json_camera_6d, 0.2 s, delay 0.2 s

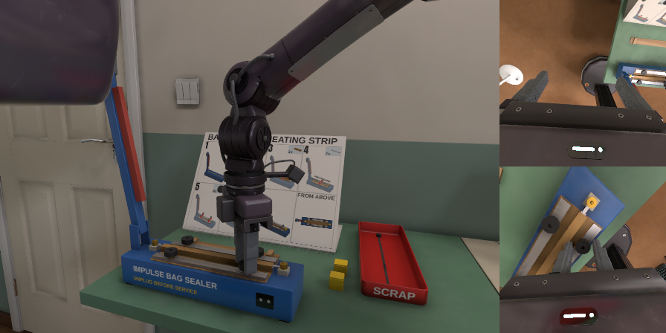R -7 158 532, 0 98 18, 36 17 -92, 32. L -388 -207 779, 0 98 18, 94 6 -33, 110. Base. Camera 341, 0 -98 -18
{"right": {"position": [-0.007, 0.158, 0.532], "rotation": [0.931, -0.071, 0.357, 0.364, 0.170, -0.916], "gripper": 0.032}, "left": {"position": [-0.388, -0.207, 0.779], "rotation": [0.339, -0.172, 0.925, 0.941, 0.061, -0.333], "gripper": 0.110}, "base": [0.000, 0.000, 0.000]}

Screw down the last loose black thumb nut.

{"right": {"position": [-0.007, 0.158, 0.532], "rotation": [0.932, -0.069, 0.357, 0.364, 0.170, -0.916], "gripper": 0.028}, "left": {"position": [-0.388, -0.207, 0.779], "rotation": [0.339, -0.173, 0.925, 0.941, 0.061, -0.333], "gripper": 0.110}, "base": [0.000, 0.000, 0.000]}
